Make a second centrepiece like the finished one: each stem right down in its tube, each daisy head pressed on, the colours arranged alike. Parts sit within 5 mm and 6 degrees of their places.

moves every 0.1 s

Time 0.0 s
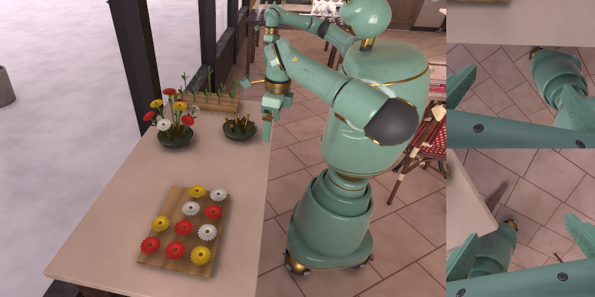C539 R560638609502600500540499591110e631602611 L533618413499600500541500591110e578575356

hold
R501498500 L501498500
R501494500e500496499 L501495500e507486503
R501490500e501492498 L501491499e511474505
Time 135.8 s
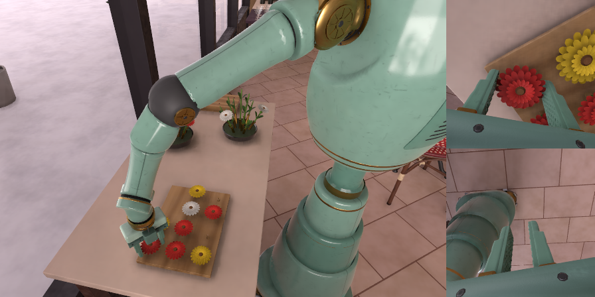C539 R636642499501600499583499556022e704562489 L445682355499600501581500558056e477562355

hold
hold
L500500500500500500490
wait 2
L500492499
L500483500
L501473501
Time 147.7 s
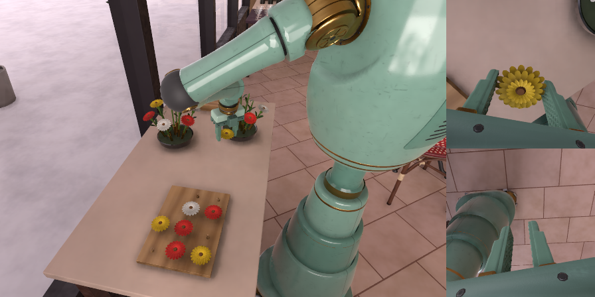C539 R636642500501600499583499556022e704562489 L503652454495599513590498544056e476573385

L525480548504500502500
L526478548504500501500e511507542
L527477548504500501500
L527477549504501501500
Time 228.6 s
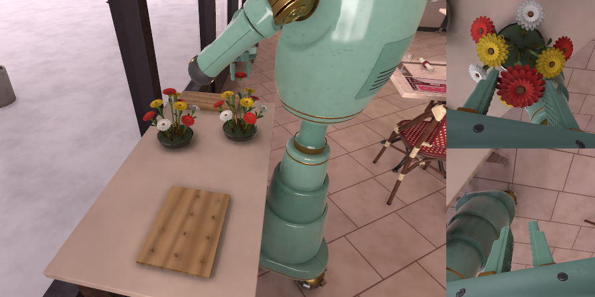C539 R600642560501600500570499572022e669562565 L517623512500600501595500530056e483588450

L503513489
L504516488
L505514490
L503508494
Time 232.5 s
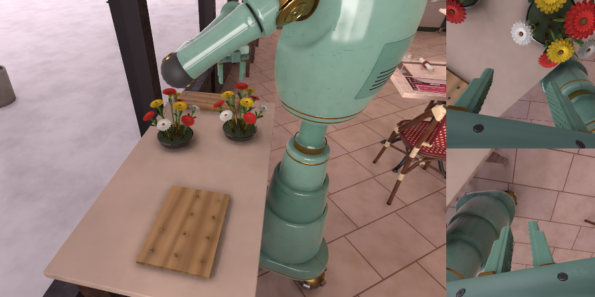C539 R600642560501600500570499572022e669562565 L506610479500600502595500530069e469575420

hold
hold
hold
hold
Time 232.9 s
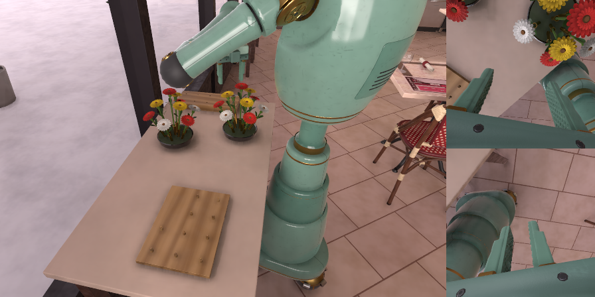C539 R600642560501600500570499572022e669562565 L506610479500600501595500530069e468575418

hold
hold
hold
hold
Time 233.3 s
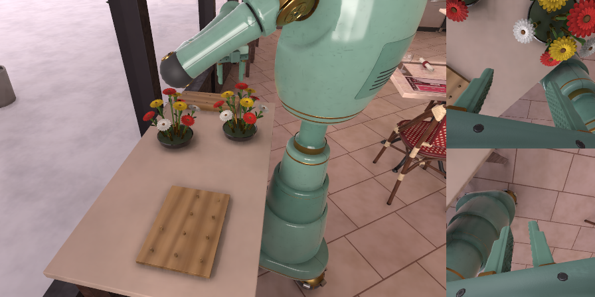C539 R600642560501600500570499572022e669562565 L506610479500600501595500530069e468575418

hold
hold
hold
hold
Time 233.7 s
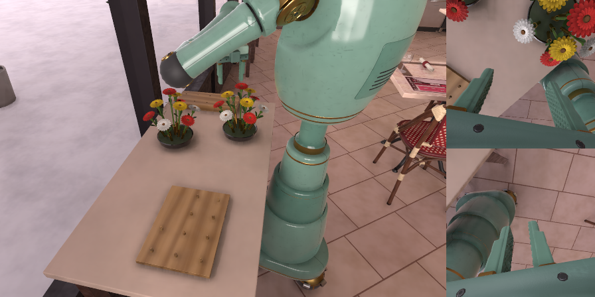C539 R600642560501600500570499572022e669562565 L506610479500600501595500530069e468575418

done
